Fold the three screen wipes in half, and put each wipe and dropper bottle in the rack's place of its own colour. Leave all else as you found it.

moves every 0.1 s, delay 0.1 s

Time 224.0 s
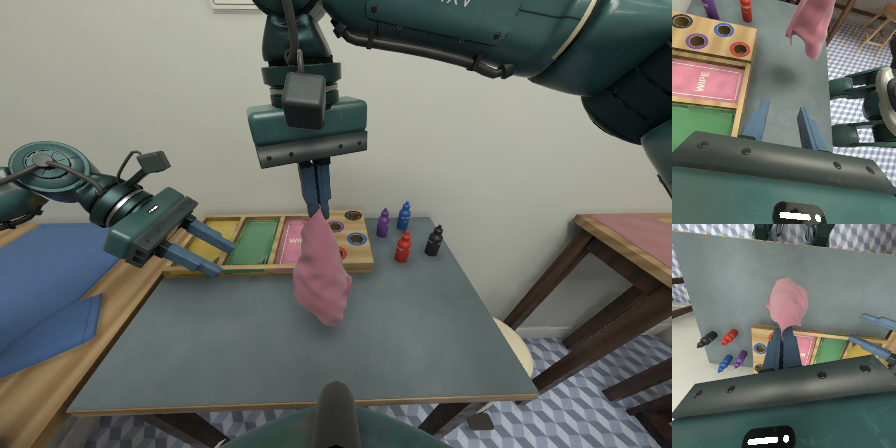C537 R495542311505600498407504465002e565501302 L456566313575566496495499400040e369536257 E500537

hold
hold
hold
hold
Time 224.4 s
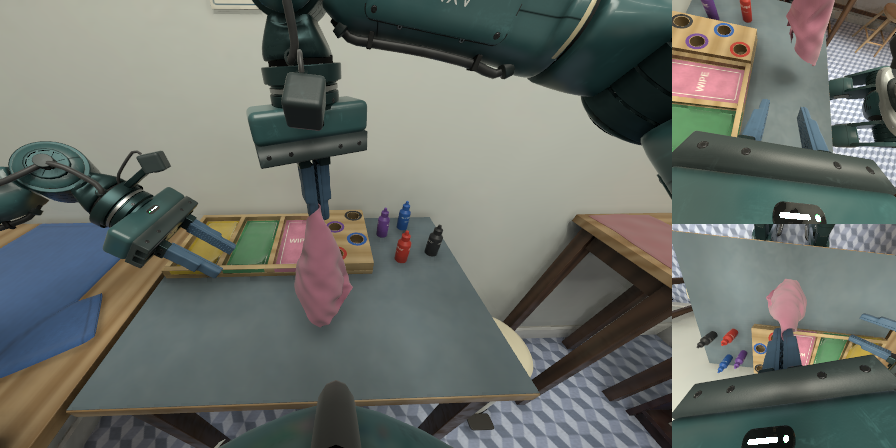C537 R495542311505600498407504465002e565501302 L456566313575566496495499400040e369536257 E500537

hold
hold
hold
hold
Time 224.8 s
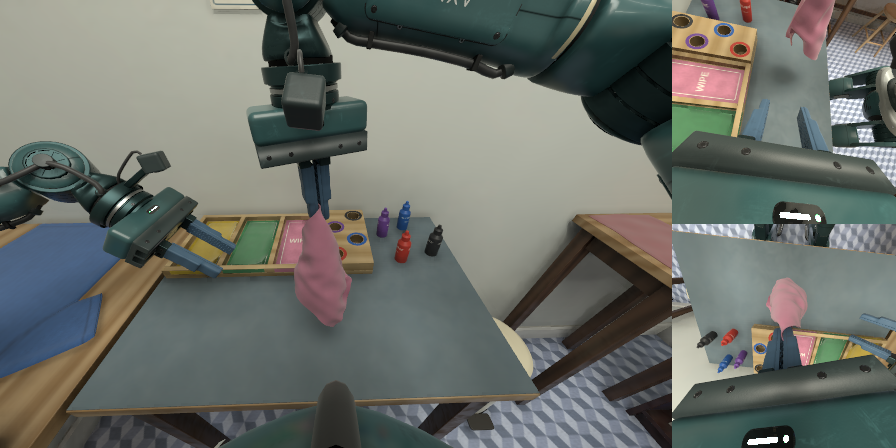C537 R495542311505600498407504465002e565501302 L456566313575566496495499400040e369536257 E500537

hold
hold
hold
hold
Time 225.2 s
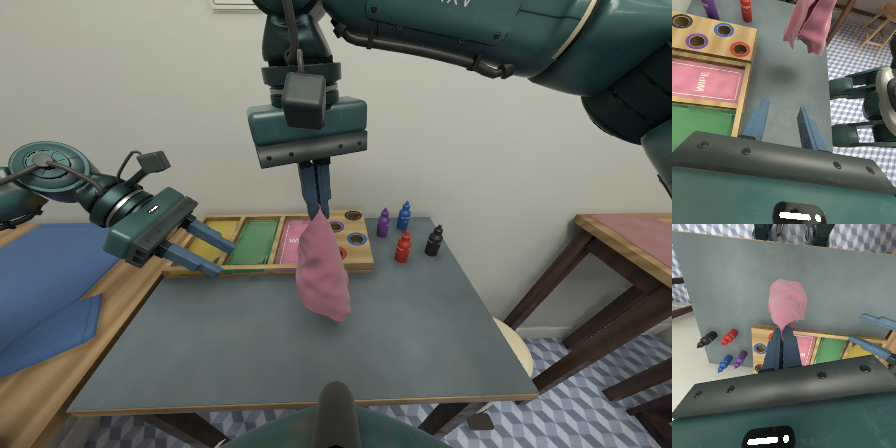C537 R495542311505600498407504465002e565501302 L456566313575566496495499400040e369536257 E500537

hold
hold
hold
hold
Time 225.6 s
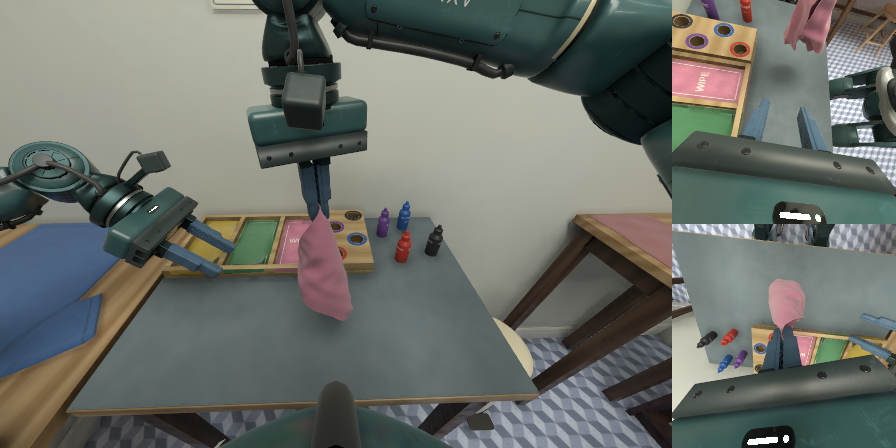C537 R495542311505600498407504465002e565501302 L456566313575566496495499400040e369536257 E500537

hold
hold
hold
hold
